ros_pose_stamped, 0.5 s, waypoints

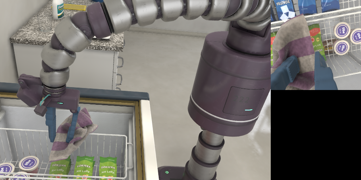R 259 -662 854, 0 -7 -100, -1 -100 7, 38. Camera 901 -467 1462, -85 7 -53, 2 99 10
pose: {position: {x: 0.2591, y: -0.6625, z: 0.8544}, orientation: {x: 0.999, y: -0.005, z: 0.000, w: 0.033}}
gripper: {position: 0.0382}

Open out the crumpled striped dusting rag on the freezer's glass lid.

pose: {position: {x: 0.2581, y: -0.6604, z: 0.8491}, orientation: {x: 0.995, y: -0.004, z: -0.002, w: 0.097}}
gripper: {position: 0.0003}
